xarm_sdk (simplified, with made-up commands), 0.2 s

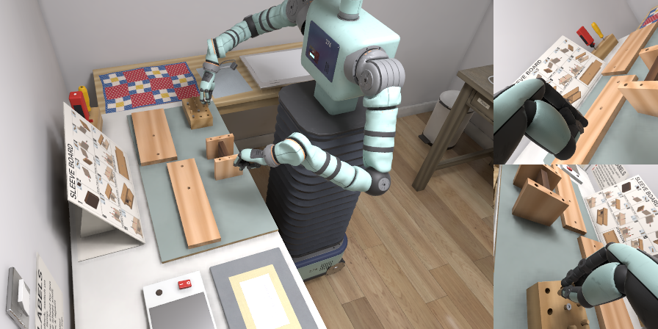R 402 -216 978, 0 0 -100, 72 69 1, 0, tips 13 34 104, 20 42 105, 5 46 105. L 422 213 1024, 24 -24 -94, -83 45 -32, 0, tips 17 -37 68, 15 -40 104, 5 -37 63. Base. Camera 746 980 1867, -29 -65 -70, -93 36 5
right.set_servo_cartesian([401.8, -216.1, 977.7, 179.7, 0.0, 134.0])
right.set_gripper_position(0)
right.move_thumb(12.7, 33.6, 104.2)
right.move_index(19.9, 42.4, 105.2)
right.move_middle(5.0, 46.1, 105.1)
left.set_servo_cartesian([422.4, 212.7, 1024.1, -161.0, -5.5, -120.3])
left.set_gripper_position(0)
left.move_thumb(17.3, -37.2, 67.6)
left.move_index(14.5, -39.7, 104.5)
left.move_middle(4.8, -36.6, 62.9)
base.move(0.0, 0.0, 0.0)

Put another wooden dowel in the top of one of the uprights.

right.set_servo_cartesian([399.7, -176.4, 997.0, 179.7, -0.2, 134.1])
right.set_gripper_position(1)
right.move_thumb(12.7, 39.4, 102.3)
right.move_index(19.9, 41.2, 105.0)
right.move_middle(4.7, 42.5, 103.3)
left.set_servo_cartesian([422.5, 213.1, 1023.8, -161.0, -5.5, -120.3])
left.move_thumb(17.3, -37.1, 67.6)
left.move_index(14.3, -40.0, 104.8)
left.move_middle(4.8, -36.6, 62.8)
base.move(0.1, 0.0, 0.0)
